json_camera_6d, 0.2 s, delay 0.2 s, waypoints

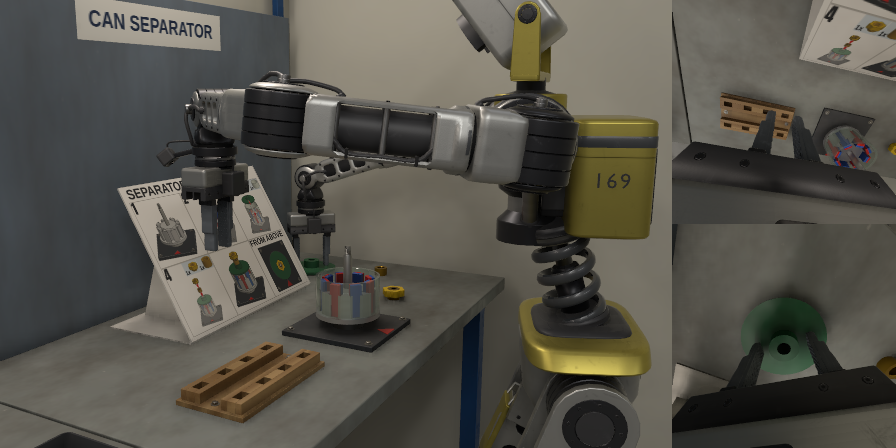R -60 91 1676, 1 98 19, 97 -5 24, 60. L -188 27 1091, 0 98 19, 48 -17 86, 24. Base. Camera 1248, 0 -98 -19
{"right": {"position": [-0.060, 0.091, 1.676], "rotation": [-0.248, -0.180, 0.952, 0.969, -0.053, 0.243], "gripper": 0.060}, "left": {"position": [-0.188, 0.027, 1.091], "rotation": [-0.877, -0.089, 0.473, 0.481, -0.166, 0.861], "gripper": 0.024}, "base": [0.000, 0.000, 0.000]}

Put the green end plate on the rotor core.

{"right": {"position": [-0.060, 0.091, 1.676], "rotation": [-0.246, -0.184, 0.952, 0.969, -0.046, 0.242], "gripper": 0.001}, "left": {"position": [-0.188, 0.027, 1.091], "rotation": [-0.882, -0.086, 0.463, 0.470, -0.168, 0.866], "gripper": 0.024}, "base": [-0.001, 0.000, 0.000]}
